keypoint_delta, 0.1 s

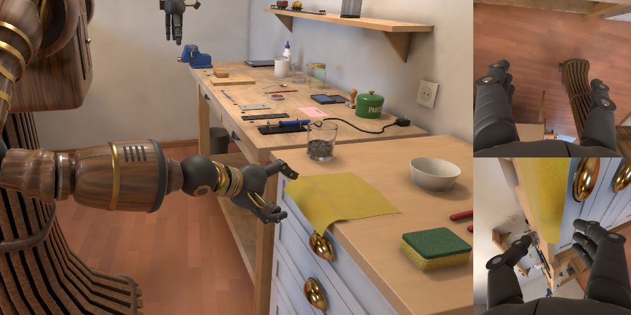R 108 404 722, 75 43 51, -39 90 -18, 68, tips 0 -44 145, 23 42 146, 0 42 147, -23 42 147. L -224 164 1462, 0 100 0, 25 0 -97, 126, tips 0 76 145, 23 -74 147, 0 -74 147, -23 -74 147. Camera 1315, 1 41 91, 100 -1 0

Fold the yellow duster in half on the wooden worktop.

R497523500504483494519480501t500500500i500500500m500500500r500500500 L500500500
